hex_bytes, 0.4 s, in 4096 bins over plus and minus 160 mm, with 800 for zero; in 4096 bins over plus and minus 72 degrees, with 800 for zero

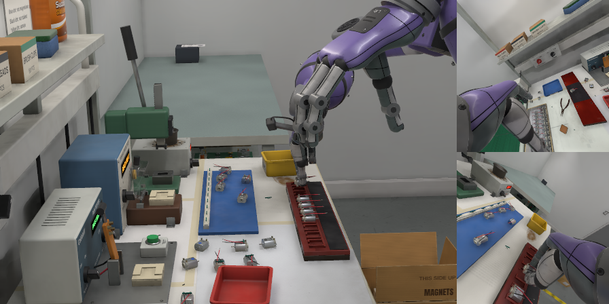R 152 505 1490, 6 100 1, -1 -1 100, 6, tips 15 32 124, 15 63 125, 6 44 63, -10 42 56. L 133 200 766, 0 100 0, 95 0 32, 96, tips 15 12 123, 21 -106 124, 4 -106 125, -13 -107 122. Base. Camera 570, -1 28 96, 100 3 0

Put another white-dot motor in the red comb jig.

8047FF89E800800800FFF800800800800800800800800800800800800800800800800800800000800800800800800800800800800800800800800800800
